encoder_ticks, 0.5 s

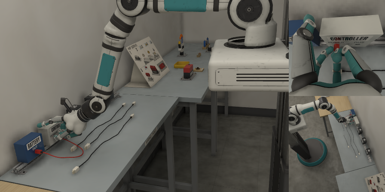R joints 5 77 82 -9 -33 156, 793 -42 61, 80 2 -60, -51 -48 -71, 77, tips 0 -91 147, -11 3 127, 21 17 148, 13 -17 93, -13 -11 145. Torso joints 888. Base. Camera 110 969 610, 27 -90 -33, -96 -26 -7
2105,2923,2985,1941,1673,3822,77,0,-91,147,-11,3,127,21,17,148,13,-17,93,-13,-11,145,888,0,0,2048

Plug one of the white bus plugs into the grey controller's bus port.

2105,2923,2985,1941,1673,3822,73,0,-91,147,-12,3,126,12,17,147,13,-17,93,-19,-7,147,888,0,0,2048
